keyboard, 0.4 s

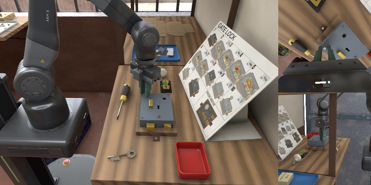R 17 465 623, 0 100 0, 69 0 -72, 18. Camera 537, -1 60 80, 100 1 0

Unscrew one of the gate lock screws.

> r1 e10 x18
